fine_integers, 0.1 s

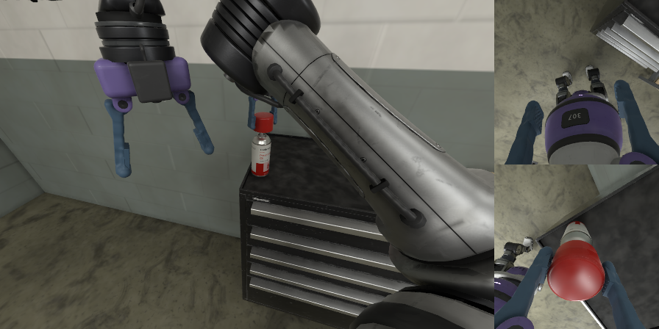R 571 -367 196, 0 0 -100, 0 -100 0, 66. L 372 -62 268, 0 0 -100, 0 -100 0, 100. Camera 117 -45 404, 72 -42 -56, -51 -86 0
57137,-36749,19625,31397,-23,-27,6637,37180,-6211,26838,31411,7,1,10000

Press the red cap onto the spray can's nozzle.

57105,-36853,19635,31409,-7,4,5649,37159,-6236,26853,31411,8,-3,10000
